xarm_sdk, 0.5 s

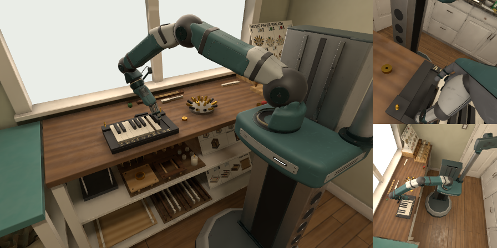R 262 -487 77, -30 -14 -94, 2 99 -16, 53, tips 15 0 124, 15 93 125, 6 44 74. Base. Camera 584 353 574, -43 -73 -54, -86 50 0
arm.set_servo_cartesian([262.3, -487.3, 76.8, -170.5, -17.4, 176.2])
arm.set_gripper_position(469)
arm.move_thumb(15.1, 0.4, 124.4)
arm.move_index(15.5, 93.0, 125.1)
arm.move_middle(6.2, 43.6, 74.0)
base.move(0.0, 0.0, 0.0)

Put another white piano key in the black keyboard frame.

arm.set_servo_cartesian([239.8, -512.7, 102.9, -158.1, -18.7, 153.5])
arm.set_gripper_position(217)
arm.move_thumb(15.2, 19.8, 124.5)
arm.move_index(15.5, 70.0, 125.2)
arm.move_middle(6.3, 43.7, 73.4)
base.move(0.1, 0.0, 0.0)
